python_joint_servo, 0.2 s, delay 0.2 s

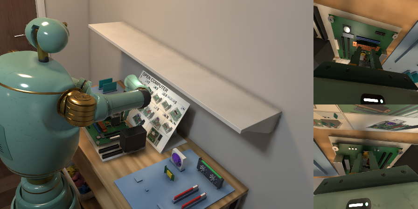R joints 88 7 -100 64 131 -102 84, 494 -32 62, -29 -1 -96, 6 -100 -1, 19. L joints 60 16 -79 130 95 -140 -45, 338 12 103, 28 -9 -96, 28 96 -1, 27. Torso joints 300. Base. Camera -404 -942 964, 68 51 -53, 66 -75 11
right.servo_j([1.542, 0.122, -1.749, 1.113, 2.289, -1.784, 1.465])
right.gripper.move(0.019)
left.servo_j([1.054, 0.287, -1.382, 2.261, 1.665, -2.449, -0.777])
left.gripper.move(0.027)
torso.move(0.300)
base.move(0.000, 0.000, 0.000)

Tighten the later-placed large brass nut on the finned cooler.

right.servo_j([1.550, 0.155, -1.759, 1.145, 2.298, -1.718, 1.618])
right.gripper.move(0.000)
left.servo_j([1.054, 0.288, -1.382, 2.262, 1.664, -2.449, -0.777])
